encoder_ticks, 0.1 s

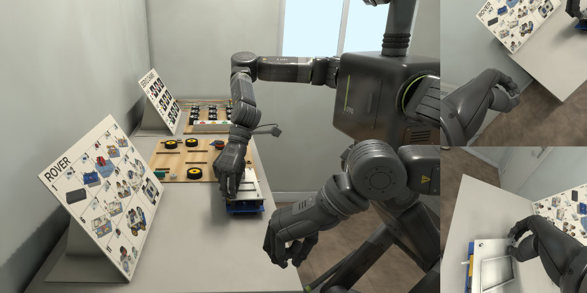R joints 93 27 -109 106 60 -43 45, 442 18 82, -1 0 -100, 65 76 0, 14, tips 13 32 123, 25 62 125, 5 62 126, -10 42 56, -22 41 51. L joints 116 85 -120 111 90 -48 0, 429 383 151, 0 0 -100, -91 42 0, 5, tips 15 -37 124, 24 -56 125, 6 -57 125, -10 -40 66, -22 -39 60. Torso joints 336. Base. Camera 641 809 551, -18 -91 -38, -98 20 0
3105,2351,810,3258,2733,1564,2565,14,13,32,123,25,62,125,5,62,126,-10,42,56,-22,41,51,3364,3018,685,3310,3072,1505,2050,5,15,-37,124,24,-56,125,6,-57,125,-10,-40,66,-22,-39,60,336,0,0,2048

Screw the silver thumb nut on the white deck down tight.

3068,2314,851,3297,2582,1353,2891,0,20,55,114,22,50,121,5,48,119,-10,44,55,-21,41,51,3364,3018,685,3310,3072,1506,2050,5,15,-36,124,24,-56,125,6,-57,125,-10,-40,66,-21,-39,60,336,0,0,2048
